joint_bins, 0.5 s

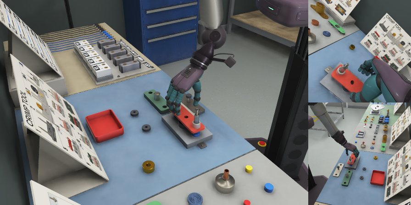R joints -6 70 28 109 21 -35 -45, 455 258 874, 0 0 -100, 86 52 0, 63, tips 15 8 125, 21 85 125, 4 85 126, -13 86 122, -28 88 109. Torso joints 861. Camera 580 995 1401, -2 -83 -56, -100 5 -4

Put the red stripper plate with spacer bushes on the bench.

129 144 128 119 121 123 127 167 128 128 128 128 128 128 128 128 128 128 128 128 128 128 128 129
